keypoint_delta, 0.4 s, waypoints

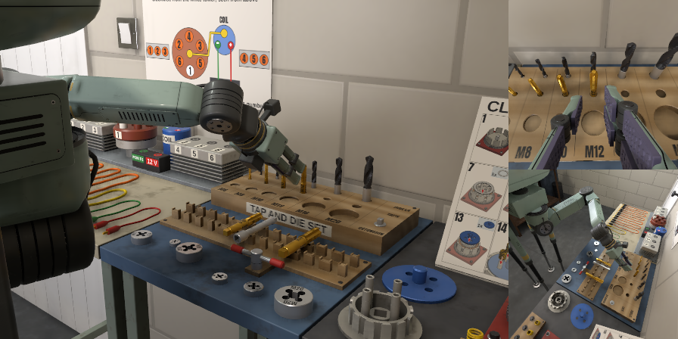R 69 315 1002, 49 62 61, 78 0 -63, 27. Base. Camera 416, 0 30 95, 100 -1 0

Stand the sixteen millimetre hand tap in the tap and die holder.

R500464499447570428440570434 B500500500
